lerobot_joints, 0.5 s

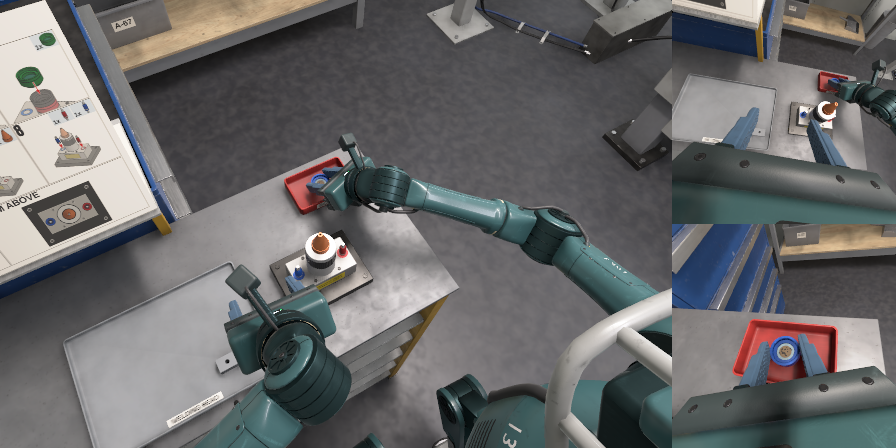R joints 60 13 -58 77 -152 62 36, 667 -12 32, 72 25 -65, 32 -95 -1, 39. L joints 114 64 -77 136 -99 91 68, 410 213 258, 69 -4 -72, -7 -100 -1, 68. Torso joints 338. Base. Camera 190 246 845, 40 -25 -88, -50 -87 2
{"right_j1.pos": 59.9, "right_j2.pos": 13.1, "right_j3.pos": -58.5, "right_j4.pos": 76.7, "right_j5.pos": -152.1, "right_j6.pos": 61.5, "right_j7.pos": 36.4, "right_grip.pos": 35, "left_j1.pos": 114.1, "left_j2.pos": 63.5, "left_j3.pos": -77.3, "left_j4.pos": 135.7, "left_j5.pos": -98.8, "left_j6.pos": 90.6, "left_j7.pos": 67.8, "left_grip.pos": 62, "t1.pos": 337.5, "forward.pos": 0.0, "left.pos": 0.0, "turn_left.pos": 0.0}

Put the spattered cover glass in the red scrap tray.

{"right_j1.pos": 58.8, "right_j2.pos": 12.9, "right_j3.pos": -58.9, "right_j4.pos": 75.6, "right_j5.pos": -152.9, "right_j6.pos": 59.8, "right_j7.pos": 36.5, "right_grip.pos": 32, "left_j1.pos": 114.0, "left_j2.pos": 63.5, "left_j3.pos": -77.4, "left_j4.pos": 135.6, "left_j5.pos": -98.9, "left_j6.pos": 90.5, "left_j7.pos": 67.7, "left_grip.pos": 62, "t1.pos": 337.5, "forward.pos": -0.1, "left.pos": 0.2, "turn_left.pos": 0.0}
